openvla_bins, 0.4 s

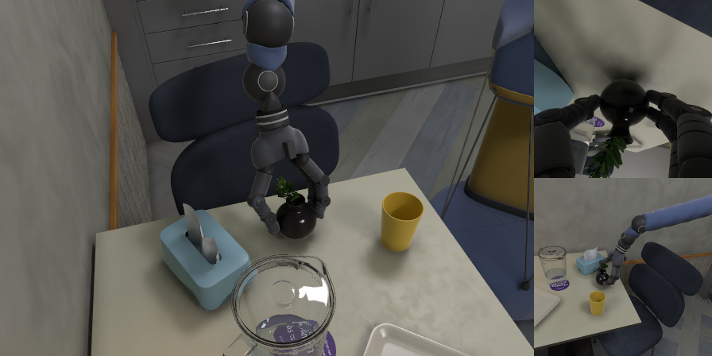R 52 72 880, 22 94 26, 87 -31 39, 72, tips 0 -48 177, 15 46 178, -15 48 178. Camera 716, -5 -72 -69

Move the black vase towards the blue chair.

128 129 129 128 128 128 96 128 128 128 128 128 128 128 128 128
